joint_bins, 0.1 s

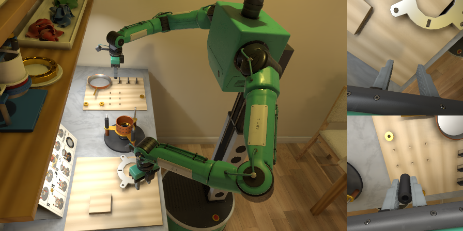R joints 52 48 -64 96 65 -89 43, 587 -300 212, 1 0 -100, 0 -100 0, 19. L joints 33 64 -61 107 61 -74 -20, 468 383 131, 0 0 -100, -87 -50 0, 42. Torso joints 902. Base. Camera 562 965 1015, -21 -73 -65, -98 15 14

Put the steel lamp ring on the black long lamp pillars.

129 125 123 135 127 126 139 1 128 128 128 129 128 128 128 98 127 128 128 128
